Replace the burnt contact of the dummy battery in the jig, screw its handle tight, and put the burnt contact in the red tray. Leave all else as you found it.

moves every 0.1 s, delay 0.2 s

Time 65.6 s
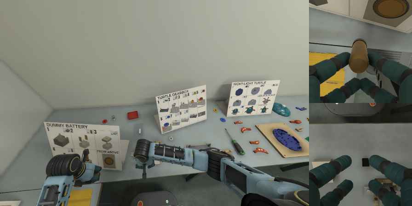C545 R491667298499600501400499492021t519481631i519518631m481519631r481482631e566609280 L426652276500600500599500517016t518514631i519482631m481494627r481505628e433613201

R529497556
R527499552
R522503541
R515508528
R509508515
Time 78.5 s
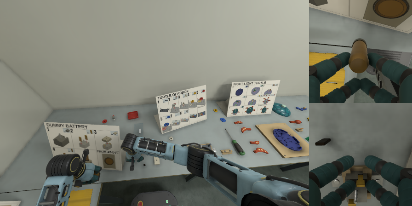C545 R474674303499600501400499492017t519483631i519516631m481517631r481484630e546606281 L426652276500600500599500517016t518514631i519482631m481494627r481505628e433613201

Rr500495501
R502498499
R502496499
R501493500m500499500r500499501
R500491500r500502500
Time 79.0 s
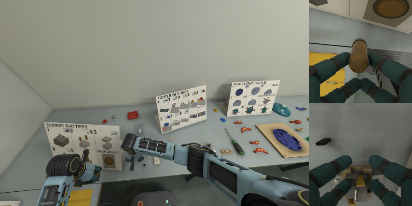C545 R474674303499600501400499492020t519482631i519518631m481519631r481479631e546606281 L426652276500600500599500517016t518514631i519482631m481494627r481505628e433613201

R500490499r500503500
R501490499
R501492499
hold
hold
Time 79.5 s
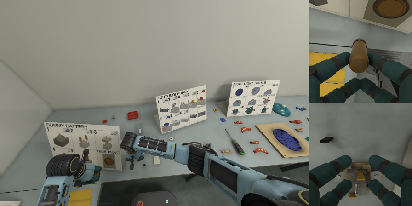C545 R474670303499600501400499492020t519482631i519518631m481518631r481481631e547605282 L426652276500600500599500517016t518514631i519482631m481494627r481505628e433613201

hold
R505492500t500497500i500504500m500504500r500497500
R512486499t500485500i500516500m500516500r500485500
R529486498t500485500
R546492497t500488500
R559498496
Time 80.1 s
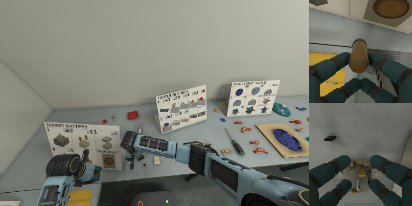C545 R476667303499600502400499492035t519474631i519525631m481525631r481475632e551606283 L426652276500600500599500517016t518514631i519482631m481494627r481505628e433613201

R564501495
R561508495500499499500
R552515496
R534520497499499499500
R518521499
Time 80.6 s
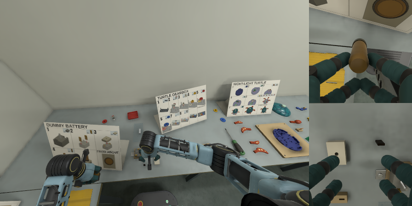C545 R500667302498600502400499492052t519466631i519534631m481534631r481466631e575607280 L426652276500600500599500517016t518514631i519482631m481494627r481505628e433613201

R506515499
hold
R500501499
hold
hold
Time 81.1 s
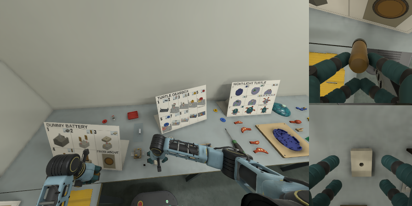C545 R506673302499600501400499491052t519466631i519534631m481534631r481466631e578607278 L426652276500600500599500517016t518514631i519482631m481494627r481505628e433613201

R500508499t500502500i500497500m500497500r500504499
R499517499t500506499i500491499m500491499r500509498
R499521499t500502500i500497500m500497500r500504500
R500518499t500507499i500491499m500490499r500509499
R501511499t500499500i500502500m500502500r500497500
Rr500497500
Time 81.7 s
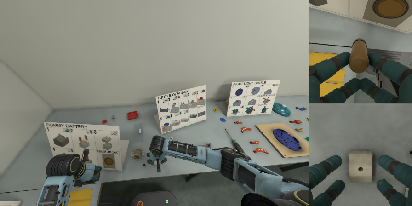C545 R506679302499600501400499491043t519470631i519529631m481529631r481472631e576609277 L426652276500600500599500517016t518514631i519482631m481494627r481505628e433613201

hold
Ri500503501
hold
Rt500506500i500495500m500494500r500505500
Rt500501500i500498500m500498500r500502500
Rt500505499i500491498m500491499r500508499
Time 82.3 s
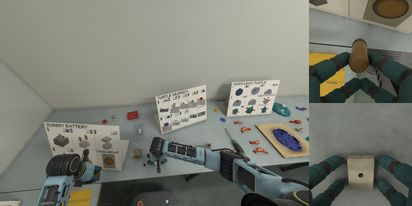C545 R506681302499600501400499491046t519469631i519531631m481530631r481470631e576609277 L426652276500600500599500517016t518514631i519482631m481494627r481505628e433613201

Rt500505500i500495500m500495500r500504500
Rt500504500r500504500
Rt500503501i500497501m500496501r500503501
Rt500504501i500496501r500504501
Ri500496500m500501500r500499500
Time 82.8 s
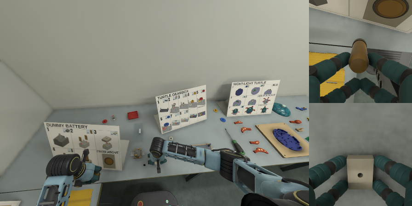C545 R506681302499600501400499491032t519476631i519524631m481523631r481476631e576609277 L426652276500600500599500517016t518514631i519482631m481494627r481505628e433613201

Rt500503499i500494498m500494498r500506498
Rt500508496i500487495m500486495r500513495
Rt500512495i500480492m500479492r500521493
Ri500481493m500480493r500519494
R500498499
R500490499
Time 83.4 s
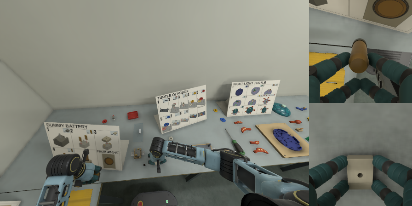C545 R506681302499600501400499491028t519478630i519522631m481521631r481478630e576609277 L426652276500600500599500517016t518514631i519482631m481494627r481505628e433613201

R500480500
R495467502
R486460504
R469467510500501500500
R453479515
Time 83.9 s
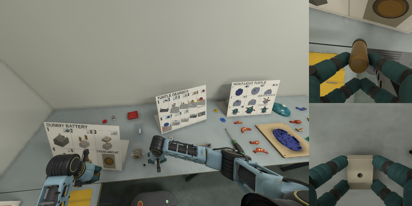C545 R505673302499600501400499491028t519478630i519522631m481521631r481478630e577607279 L426652276500600500599500517016t518514631i519482631m481494627r481505628e433613201

R443490518
R442494518
R449497516
R459499513501501501500
R473503508
